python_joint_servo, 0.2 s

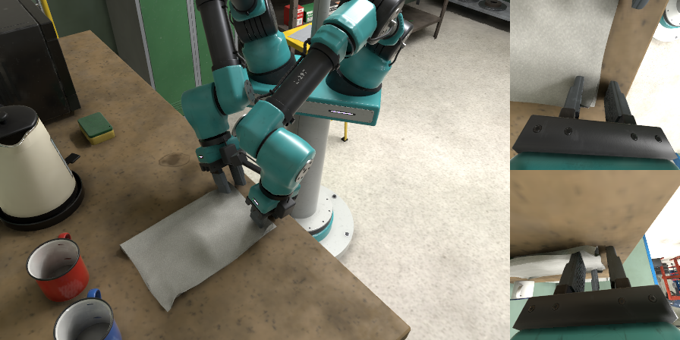R joints -12 43 101 4 15 -49, 678 -90 21, 34 41 -85, -81 59 -4, 33. L joints -19 62 63 -6 63 77, 744 5 17, -10 -22 -97, -81 58 -4, 33. Camera 1313 131 679, -71 -19 -68, -26 97 0
right.servo_j([-0.214, 0.751, 1.768, 0.068, 0.269, -0.861])
right.gripper.move(0.033)
left.servo_j([-0.326, 1.079, 1.107, -0.100, 1.098, 1.341])
left.gripper.move(0.033)

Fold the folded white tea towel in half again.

right.servo_j([-0.212, 0.758, 1.763, 0.085, 0.273, -0.878])
left.servo_j([-0.325, 1.083, 1.108, -0.097, 1.098, 1.340])
